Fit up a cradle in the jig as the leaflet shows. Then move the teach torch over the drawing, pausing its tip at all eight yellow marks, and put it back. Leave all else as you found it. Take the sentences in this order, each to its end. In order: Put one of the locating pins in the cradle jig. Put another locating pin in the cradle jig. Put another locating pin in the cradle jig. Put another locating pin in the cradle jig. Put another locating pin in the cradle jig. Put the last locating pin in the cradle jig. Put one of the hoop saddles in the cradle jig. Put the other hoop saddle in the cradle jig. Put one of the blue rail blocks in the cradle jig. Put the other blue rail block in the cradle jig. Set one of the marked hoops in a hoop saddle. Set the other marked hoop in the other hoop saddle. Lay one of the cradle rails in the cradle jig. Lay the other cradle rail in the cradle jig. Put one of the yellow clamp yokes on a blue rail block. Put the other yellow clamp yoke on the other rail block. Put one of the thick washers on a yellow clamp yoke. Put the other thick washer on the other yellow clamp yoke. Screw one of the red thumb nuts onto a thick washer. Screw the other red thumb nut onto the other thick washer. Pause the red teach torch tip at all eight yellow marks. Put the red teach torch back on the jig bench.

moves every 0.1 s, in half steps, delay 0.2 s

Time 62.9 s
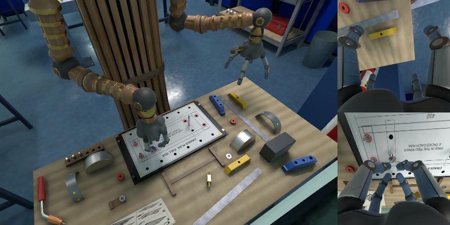C548 R475678364501600499593499464028t500476679i524500679m500524679r476500679e386609419 L599660465500600500415500552195t500610679i610500679m500390679r390500679e507605512

R581490421500532500500
R528496431498534499500
R468500446498536499500
R415502481498536499500
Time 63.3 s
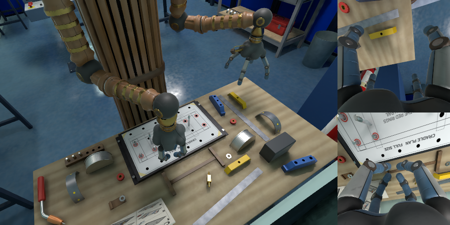C548 R495673346500600501581501442028t500476679i524500679m500524679r476500679e415611411 L599661464500600500415500552195t500610679i610500679m500390679r390500679e507605512

R386500513498536499500
R375502525498538499500
R377504526498538499500e391492537
R378506527500538500500e394484540
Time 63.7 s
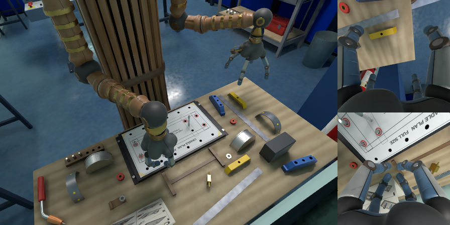C548 R476673343500600500561500421028t500476679i524500679m500524679r476500679e398611417 L599660465500600500415500552195t500610679i610500679m500390679r390500679e507605512

R377506525502540501500
R376502524502540501500
R377498525500538500500
R378498527500536500500
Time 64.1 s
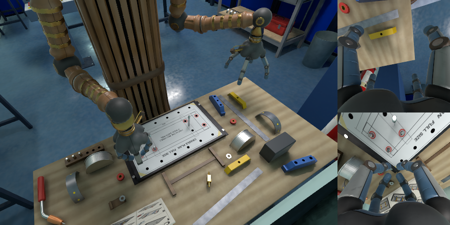C548 R452674348500600499538500408028t500476679i524500679m500524679r476500679e381608424 L599660465500600500415500552195t500610679i610500679m500390679r390500679e507605512

R378500527500536500500
R379502526500534500500e445464564
R379504526502534501500e452464563
R379502526502532501500
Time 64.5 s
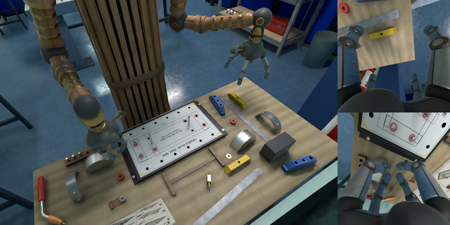C548 R422674354500600499507499400028t500476679i524500679m500524679r476500679e362599443 L599660465500600500415500552195t500610679i610500679m500390679r390500679e507605512

R382500525499528502500
R390502527499526502500
R400504525500522500500
R417504519500516500500e485476535
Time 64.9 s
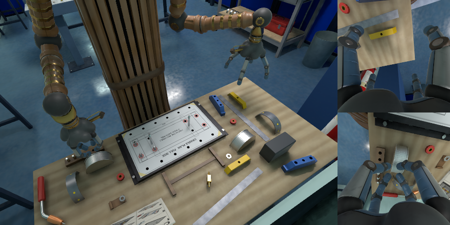C548 R395674360500600500483500401028t500476679i524500679m500524679r476500679e356591457 L599660465500600500415500552195t500610679i610500679m500390679r390500679e507605512

R436502513500512500500e488482523
R465502506
hold
hold
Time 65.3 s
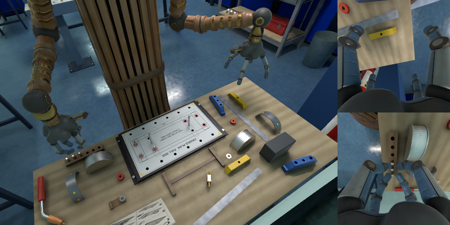C548 R379675364500600500471500404028t500476679i524500679m500524679r476500679e354587463 L599660465500600500415500552195t500610679i610500679m500390679r390500679e507605512

hold
hold
hold
R503500499
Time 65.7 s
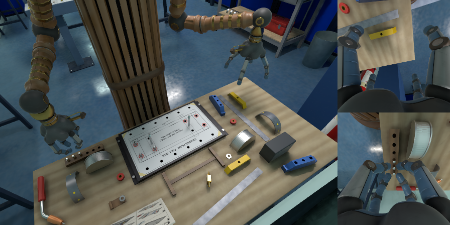C548 R379675363500600500472500404028t500476679i524500679m500524679r476500679e354587463 L599660465500600500415500552195t500610679i610500679m500390679r390500679e507605512

hold
hold
R500502500
R500516500
R502532501
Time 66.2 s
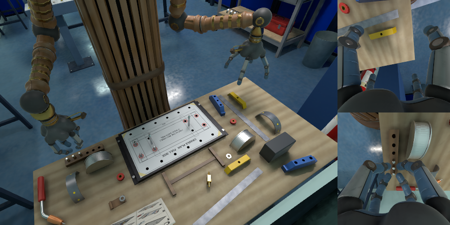C548 R379675363500600500472500404028t500476679i524500679m500524679r476500679e354587463 L599660465500600500415500552195t500610679i610500679m500390679r390500679e507605512

R502546501
R500552500
R498550499499502502500
R497544501
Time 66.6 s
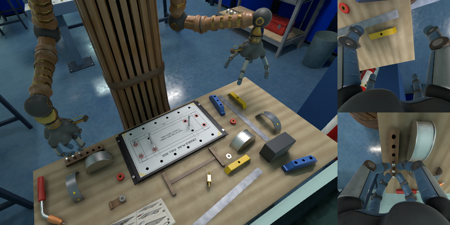C548 R379684363500600500472500404028t500476679i524500679m500524679r476500679e356589461 L599660465500600500415500552195t500610679i610500679m500390679r390500679e507605512

R499536502500500500500e500504491
R500528500
R497516501
R499504502
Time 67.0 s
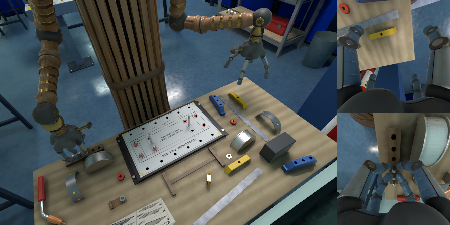C548 R379693363499600500471500404028t500476679i524500679m500524679r476500679e357591459 L599660465500600500415500552195t500610679i610500679m500390679r390500679e507605512

hold
hold
Rt500504500i498500500m500497500r502500500
Rt500506500i496500500m500495500r505500500
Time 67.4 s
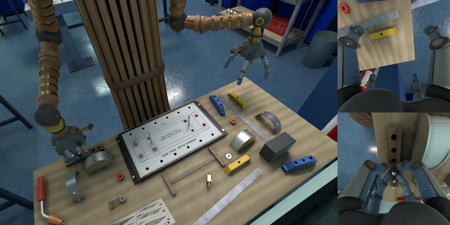C548 R379694363500600500471500404028t500476679i524500679m500524679r476500679e357591459 L599660465500600500415500552195t500610679i610500679m500390679r390500679e507605512

Rt500506499i496500500m500494499
Rt500506500i495500500m500494500r505500500
Rt500505500i495500500m500495500r505500500
Rt500505500i495500500m500495500r505500500
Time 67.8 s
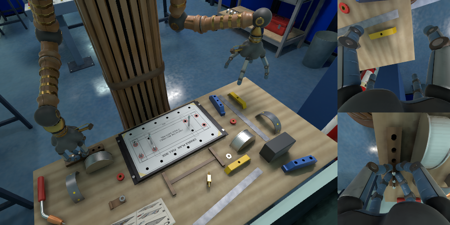C548 R379694363500600500471500404015t500483679i520500679m500518679r481500679e357591459 L599660465500600500415500552195t500610679i610500679m500390679r390500679e507605512

Rt500506500i495500500m500494500r505500500
Rt500501500i495500500m500499500r506500500
R500496500i495500500m500499499r503500500
R498480499t500504498i498500499m500495497r503500498
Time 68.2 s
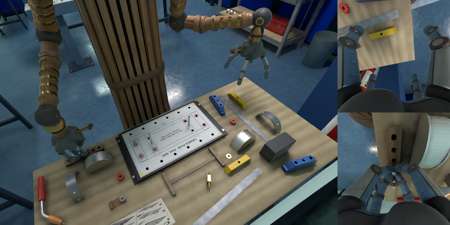C548 R379694363499600500471500404008t500487680i515500679m500515681r485500680e357591459 L599660465500600500415500552195t500610679i610500679m500390679r390500679e507605512

R500460500500498500500t500510495i491500494m500487493r510500493
R522448510500492500500t500514492i484500489m500480489r517500489
R548450521500486500500t500513493
R571466536500482500500t500514492i483499489m500479488r518499489e484484512
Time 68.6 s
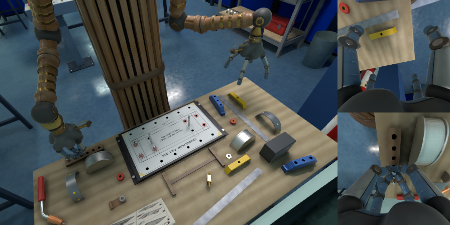C548 R379688364499600500473500404006t500489679i513500679m500515680r487501679e356590460 L599660465500600500415500552195t500610679i610500679m500390679r390500679e507605512

R590484549500476500500t500515492i481499489m500477487r520499488e485486508
R597494552500472500500t500513492i483499490m500479488r518499489e488492501
R597498552501470498500t500511494i486500492m500483491r515500492e490498493
R598500551501468498500e492502485
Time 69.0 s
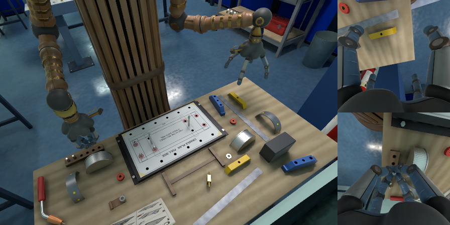C548 R399682374499600499491499400005t500489679i513500678m500514680r487500679e353586463 L599660465500600500415500552195t500610679i610500679m500390679r390500679e507605512

R598500551501468498500t500512493i485500491m500481489r516500491e495508477
R598500551501466498500t500512494i486500492m500482490r515499491e497512471
R597500552503464499500e503518465
R596500554503464499500e509522462
